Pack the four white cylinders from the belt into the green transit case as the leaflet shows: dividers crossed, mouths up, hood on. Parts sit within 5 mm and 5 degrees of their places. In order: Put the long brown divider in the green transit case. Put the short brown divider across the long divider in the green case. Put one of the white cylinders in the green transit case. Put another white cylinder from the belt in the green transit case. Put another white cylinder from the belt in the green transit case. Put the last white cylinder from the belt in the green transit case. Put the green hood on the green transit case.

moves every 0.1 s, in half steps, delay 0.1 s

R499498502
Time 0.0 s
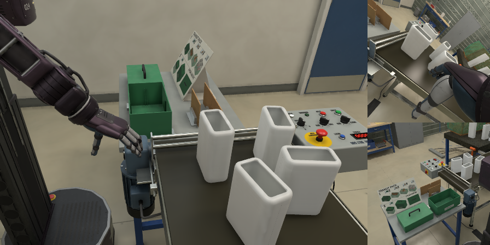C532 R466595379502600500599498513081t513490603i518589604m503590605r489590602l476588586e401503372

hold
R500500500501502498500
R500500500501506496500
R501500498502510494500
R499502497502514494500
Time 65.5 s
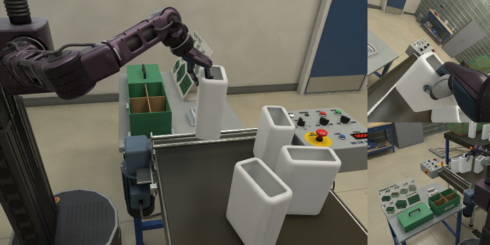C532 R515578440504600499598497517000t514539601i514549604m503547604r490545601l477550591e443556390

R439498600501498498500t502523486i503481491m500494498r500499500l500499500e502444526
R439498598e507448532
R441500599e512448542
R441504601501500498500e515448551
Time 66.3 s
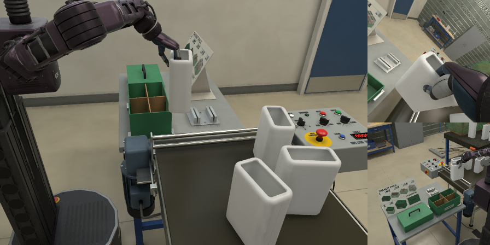C532 R492580479506600500598494519000t514538601i514549604m503547604r490545602l477549591e447535407

R440522596e516464587
R440528596501498498500e509462597
R442530597i499483492e508472606
R444534596e510488606
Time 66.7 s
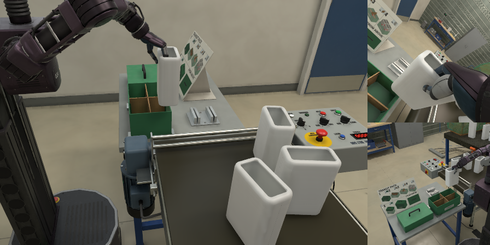C532 R481585498507600500598493520000t514538602i519548604m503548605r490547602l477549591e450527424

R448538591501500498500e507492605
R460544567i500482491r500497499e504500585
R476548536e508512553
R490540512e509516524
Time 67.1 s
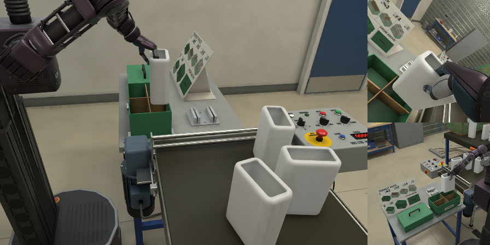C532 R472593513507600500598493520000t514538602i518548604m503548605r490546602l477549591e452525445

Ri497485493
hold
R497498501
Ri499482492
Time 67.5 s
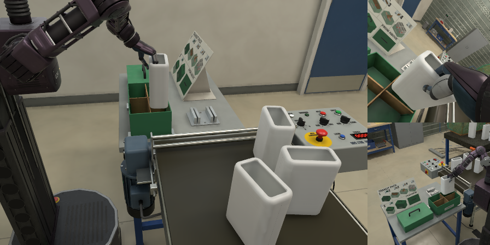C532 R472597514507600500598493520000t514538602i517549604m503548605r490546602l477549591e453527448

hold
hold
Ri496485493
R499498502
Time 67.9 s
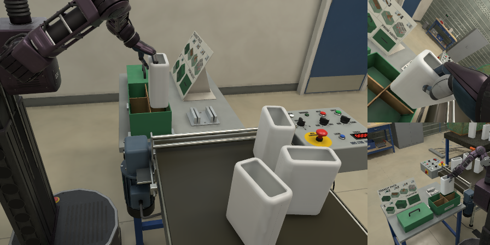C532 R472597514507600500598493520000t515537602i521548605m503547605r490547603l477549591e453527448

hold
Ri501481491
hold
hold
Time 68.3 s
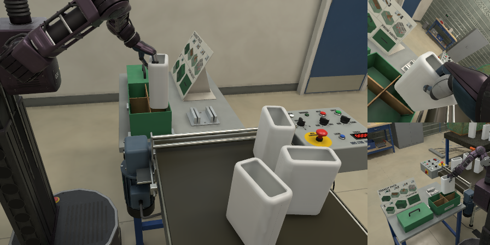C532 R472597514507600500598493520000t513538602i515549605m503547604r490545602l477549591e453528448

R497498501501488498500
R496498501503478499500
R496498499502476501500
R496498499502480501500
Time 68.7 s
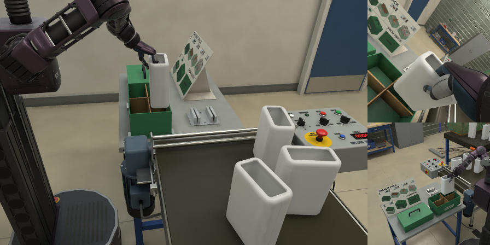C532 R472597514508600502595492529000t513538602i515549605m503547604r490545602l477549591e454528446

R496498501500488500500
R497498501500494500500
hold
R497498501
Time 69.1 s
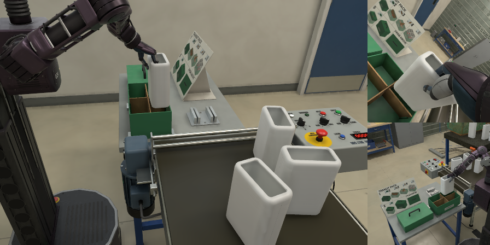C532 R472597514507600502593493536000t513538602i515549605m503547604r490545602l477549591e454529443

Rt501524485i501480490r500499500
hold
hold
R497498503i499483492r500497499
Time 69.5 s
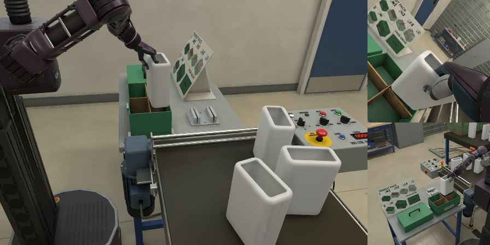C532 R471597514507600502593493536000t513538602i518548605m503548605r489547603l477549591e454529442

hold
hold
hold
R497498501499508497500
R497496501497516495500
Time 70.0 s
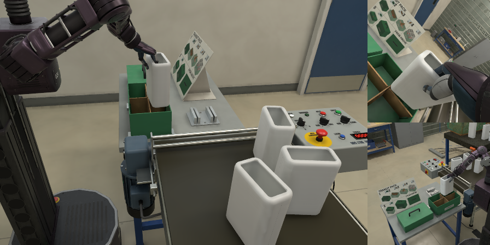C532 R471597514507600502593493536000t514538602i519548605m503548605r489547603l477549591e454529443

R497496501497518495500
R499496502497516495500
hold
hold
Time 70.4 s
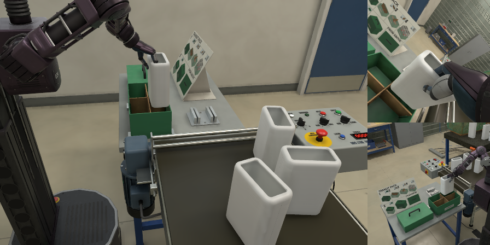C532 R471597514509600500596491526000t514538602i519548605m503548605r489547603l477549591e453528447

hold
hold
R497504501
R497508501498502499500
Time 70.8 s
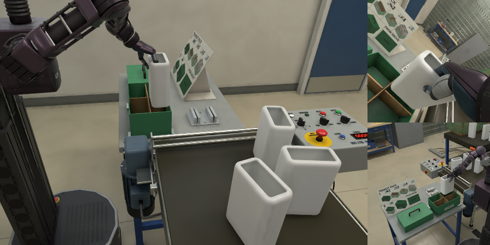C532 R472597514510600500596490525000t514538602i519548605m503548605r489547603l477549591e453528447

R496510499
R496510499
R496512501500500500500
R497512501
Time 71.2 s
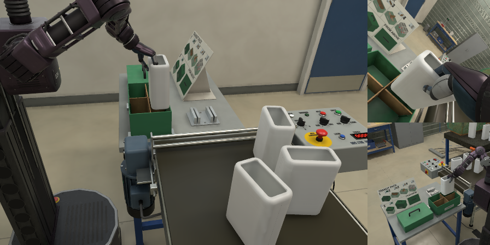C532 R471599514510600499597491524000t514538602i519548605m503548605r489547603l477549591e454529448

R497512501e500502506
R497510501
R497510501t501525484i497482491r501496498
R497510501
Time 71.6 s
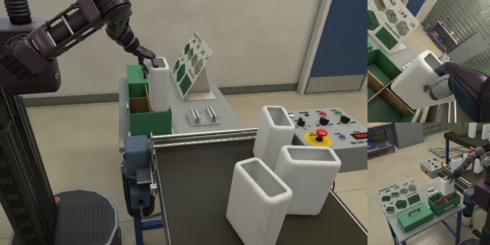C532 R471602514510600499597491524000t514538602i519548605m503548605r489547603l477549591e454530449

R498510499
R497510501
R497512501
R497512501
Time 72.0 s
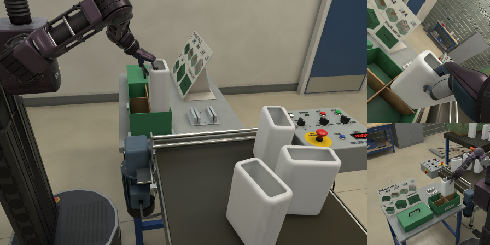C532 R471604514510600499597491524000t514538602i520548605m503547605r490547603l477549591e455531450

hold
hold
hold
R497520503
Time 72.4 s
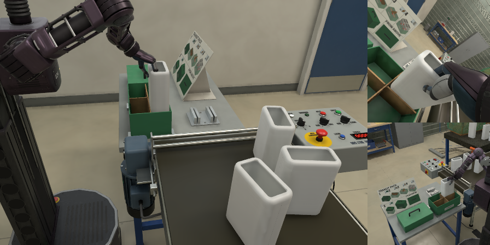C532 R471606513510600499597491524000t514538602i520548605m503547605r490547603l477549591e456532450

R497542503
R497560503
R499564504e518542523
R497568503e517544524
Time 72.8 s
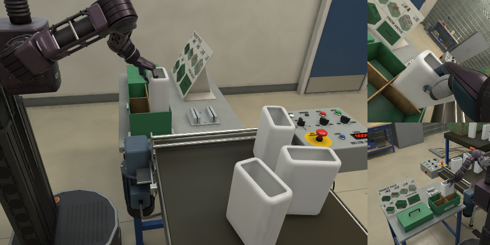C532 R471614514510600499597491524000t514538602i520548605m503547605r490547603l477549591e458537453

R496568501e516546522
R496560499e514544517
R498548499i497481490m501493496l501501500e511538512
R500536500e508530509
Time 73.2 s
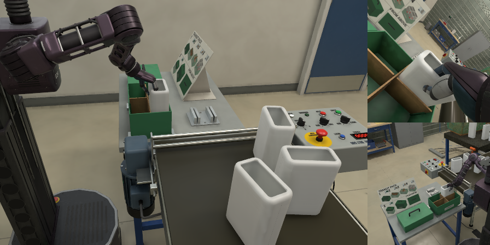C532 R471627514510600499597491524000t514538602i520548605m503547605r490547603l477549591e461546457

R499528502t501520489i498485493m501495497r500497499e506524506
R497518501t500507497i501494498m500498499r500499500l499500500e503514503
Rt500499500i501501500m499501500r500501500l499500500e501506503
Rt500497500i500504500m499503500r500503500l499503500
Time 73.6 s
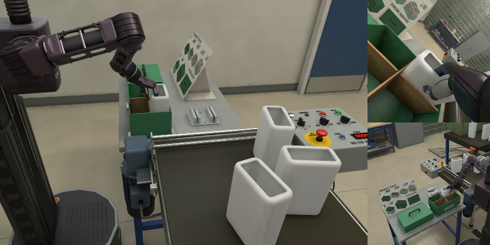C532 R471632514510600499597491524000t514537602i519548605m503548604r489547603l478549591e463551458

Rt500496500i501505500m500505500r500506500l500505500
Rt499479501i501517500m500515500r500516499l499513501
R498498499502500501500t499479502i500516500r501513499
R497498501t499483502i499511501m500512501l500511500
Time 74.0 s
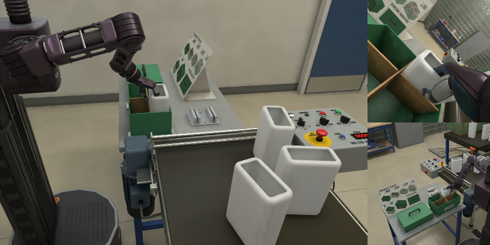C532 R471632514510600499597491524020t514526603i520559605m503557605r489557603l477558592e463551458

Ri498503500r500506500l500507499
hold
Rt500499500l500503500
hold
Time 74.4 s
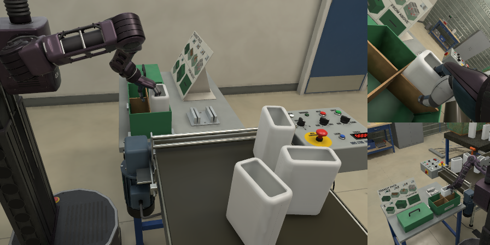C532 R471632514509600500597491524039t513514604i518566605m503566605r490565602l477567592e463551458

Rr500501500
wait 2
R500468500
R500434500e486448483
R503404490e477424467
R505396477e474420450
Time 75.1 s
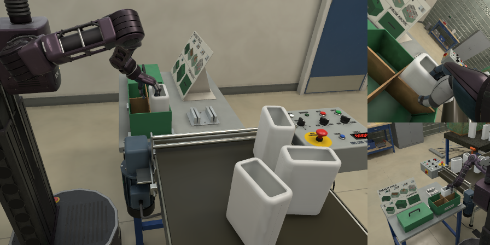C532 R472626514510600500597491524039t513514604i518566605m503566606r490566602l477568592e462547456

R517418447499500502500e479438420
R528450419499498504500e485464396
R538480399498498506500e490492379
R542494394500498506500e493526363
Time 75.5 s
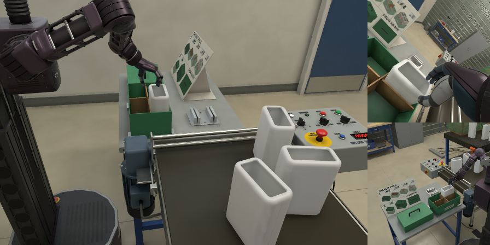C532 R475611504509600500597492524039t513514604i518566605m503566606r490566602l477568592e458535442

R541502391501498504500e490554354
R539502391501498504500e478564357
R538500393499498504500e465558371
R535502404499498504500e459556391
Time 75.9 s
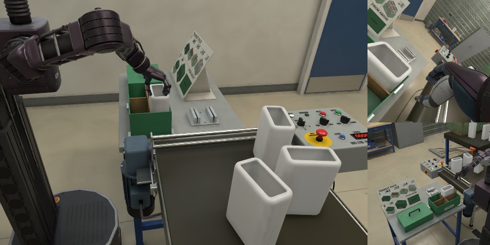C532 R483610483505600500597495526039t513514604i518566605m503566606r490566602l477568592e455543414

R527510429e467546425
R516520455499500502500e480534456
R506516481
hold
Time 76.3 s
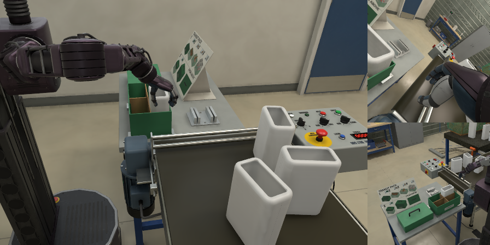C532 R489612467503600500596497527039t513514604i518566605m503566606r490566602l477568592e449551398

hold
hold
R499494502
R499482502e499482497
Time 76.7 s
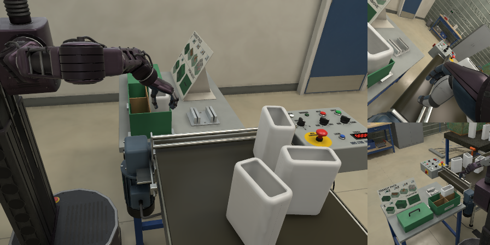C532 R489613466502600500596498527039t513514604i518566605m503566606r490566602l477568592e448552397

R499464502e499466497
R497450501e499454497
R497448501e499452497
R497452501e499452497
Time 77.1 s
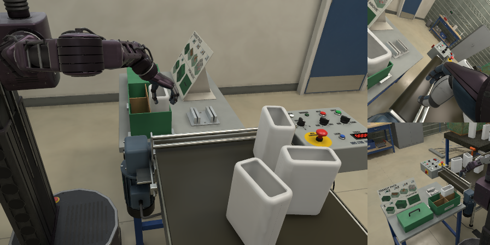C532 R489607466503600500596497526039t513514604i518566605m503566606r490566602l477568592e448547397

R497466501e500462500
hold
hold
hold
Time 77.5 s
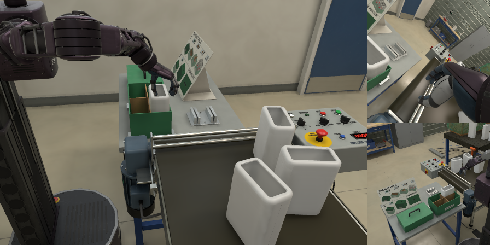C532 R489600466503600500596497527039t513514604i518566605m503566606r490566602l477568592e448539397

R499498502
hold
hold
B502495502
B505483506
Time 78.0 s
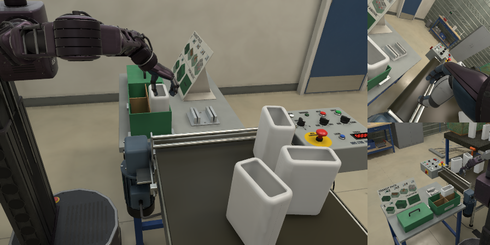C532 R489600466502600500596498526039t513514604i518566605m503566606r490566602l477568592e448539397

B509469510
B513460513
B514456514
B513459513
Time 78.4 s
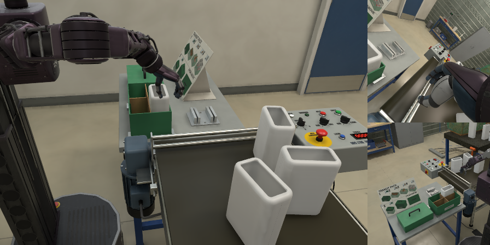C532 R495600460503600500596497529039t513514604i518566605m503566606r490566602l477568592e456539389

B510468511
B506482506
hold
hold
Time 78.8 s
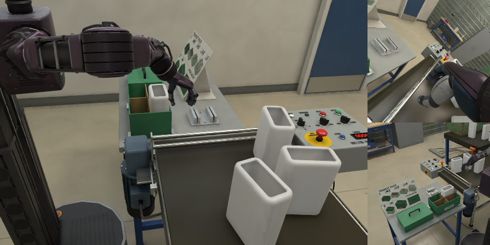C532 R505601450502600501595498532039t513514604i518566605m503566606r490566602l477568592e467539380

hold
hold
hold
hold
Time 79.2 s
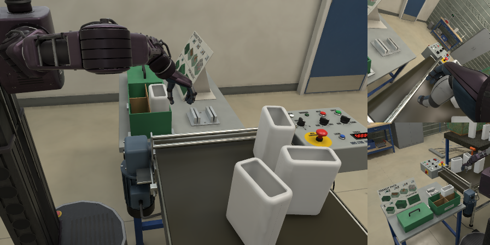C532 R503600452503600500595497532039t513514604i518566605m503566606r490566602l477568592e467539380

hold
hold
R512496475
R526492443500498500500e468524450
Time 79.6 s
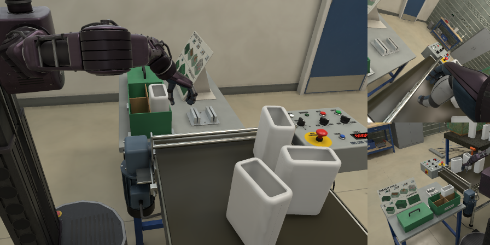C532 R504600451502600500595498532039t513514604i518566605m503566606r490566602l477568592e467539380

R540488414e451532430
R545486399500498500500
R548482394500498500500
R547482397
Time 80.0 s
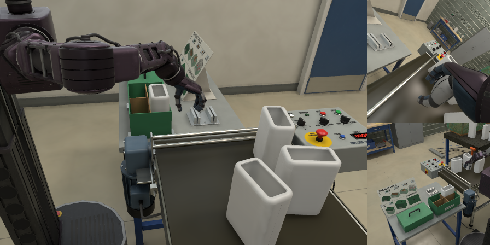C532 R511598436502600501594498533039t513514604i518566605m503566606r490566602l477568592e459544368

R547482399499498497500
R547482397499496497500
R544482394
R544484394500498500500e474508481
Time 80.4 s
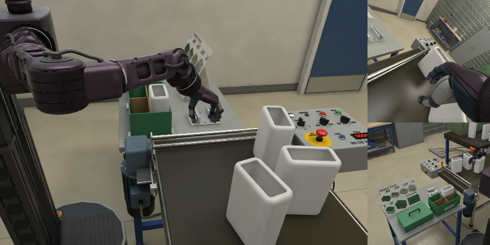C532 R521595415503600501594497535039t513514604i518566605m503566606r490566602l477568592e450549360

R544486394498498499500e488500492
R548488396498498499500
R548492396498498499500
R545498397498498499500
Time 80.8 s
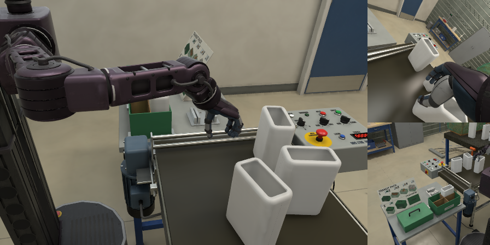C532 R530592394503600501593497536039t513514604i518566605m503566606r490566602l477568592e447550358

R544500401498496499500
R543500405
R536504421
R524508443
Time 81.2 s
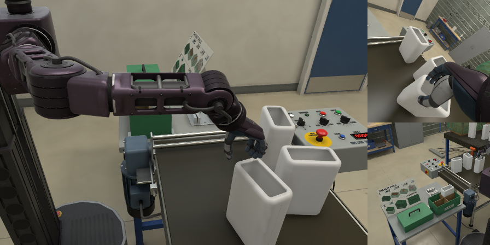C532 R539592374502600501592498538039t513514604i518566605m503566606r490566602l477568592e451550361

R512506468499500497500
hold
hold
hold
